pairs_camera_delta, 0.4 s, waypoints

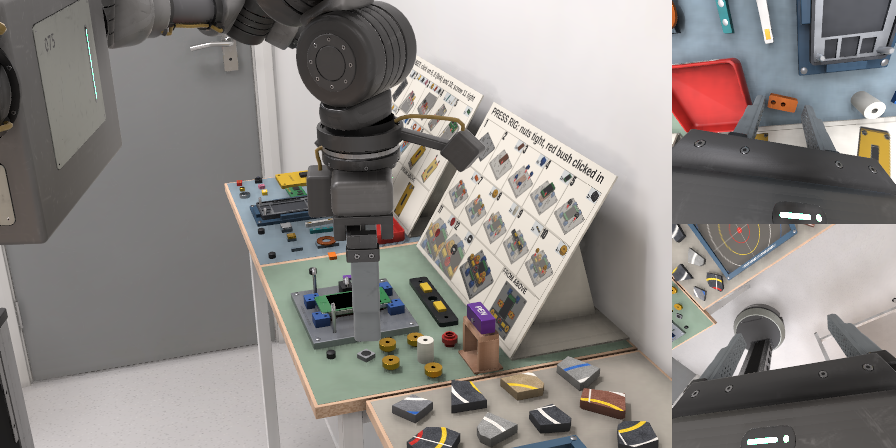R 27 59 777, 5 92 39, -2 39 -92, 110. L 63 -45 1824, 5 92 38, 8 -39 92, 50. Base. Camera 699, -5 -92 -39

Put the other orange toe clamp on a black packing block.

R: position x=+0 y=+0 z=+0 rotation rx=+0.0 ry=+0.0 rz=-0.1 | L: position x=+3 y=+17 z=+5 rotation rx=+0.1 ry=+0.1 rz=-0.2 | base forward=+0 left=+0 turn_left=+0.0
